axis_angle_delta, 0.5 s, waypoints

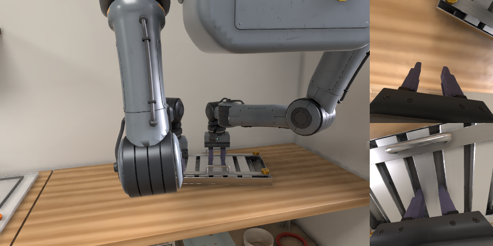R 459 -38 34, -1 0 -100, 27 96 -1, 33. L 273 164 91, -1 0 -100, -5 -100 0, 46. Base. Camera -473 260 458, 95 -18 -26, -19 -98 -3

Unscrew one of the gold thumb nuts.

right position: 0.8 0.3 3.2; rotation: 0.43 -0.90 0.01 0.6; gripper: 1.5
left position: 0.3 0.0 0.0; rotation: 0.09 -0.99 0.07 0.1
base: 0.0 0.0 0.0
